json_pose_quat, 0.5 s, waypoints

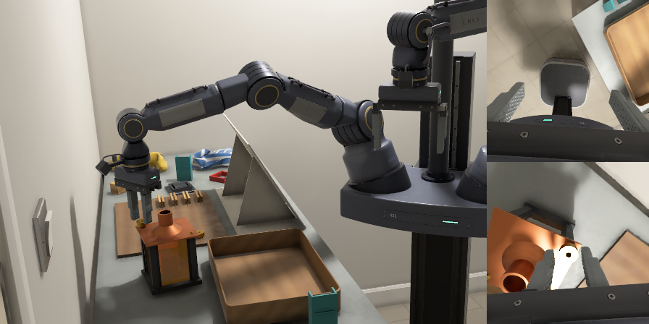R 520 -602 157, 1 -1 -100, -25 -97 0, 34. L 446 1 354, 0 0 -100, 0 -100 0, 110. Base. Camera 1642 215 700, -86 -41 -30, -42 91 -6
{"right": {"position": [0.520, -0.602, 0.157], "rotation": [0.002, 0.992, -0.125, 0.003], "gripper": 0.034}, "left": {"position": [0.446, 0.001, 0.354], "rotation": [0.001, -1.000, 0.000, 0.001], "gripper": 0.110}, "base": [0.000, 0.000, 0.000]}

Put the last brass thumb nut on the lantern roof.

{"right": {"position": [0.443, -0.593, 0.183], "rotation": [0.003, 0.980, 0.198, 0.001], "gripper": 0.042}, "left": {"position": [0.446, 0.002, 0.354], "rotation": [0.001, -1.000, 0.000, 0.000]}}
